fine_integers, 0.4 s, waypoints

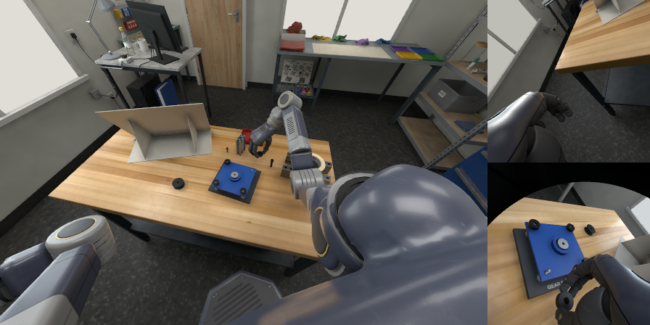R 506 -353 903, 0 -1 -100, 12 99 -1, 20, tips 15 29 124, 24 63 125, 7 64 125, -10 42 56, -22 41 51. L 410 471 944, 0 0 -100, -100 -1 0, 73, tips 15 -3 125, 24 -91 126, 6 -91 126, -10 -40 66, -21 -39 60. Base. Head -30 50. Camera 101 -38 1438, 56 -32 -76, -50 -87 0
50571,-35298,90299,1894,31306,-197,2026,1497,2857,12437,2428,6343,12515,677,6422,12541,-983,4228,5617,-2191,4128,5126,41033,47093,94403,22295,-22127,-6,7283,1515,-276,12454,2397,-9059,12554,647,-9060,12557,-972,-4046,6627,-2094,-3875,6003,0,0,0,-5183,8664

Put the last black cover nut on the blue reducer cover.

48069,-30568,89583,-6796,30702,-70,571,1696,4617,11896,2270,5477,12250,630,5532,12216,-987,4370,5547,-2121,4042,5202,41033,47066,94414,22291,-22122,8,7305,1518,-197,12451,2395,-9077,12552,644,-9079,12558,-975,-4050,6644,-2066,-3873,5996,-15,-4,-2,-5180,8663
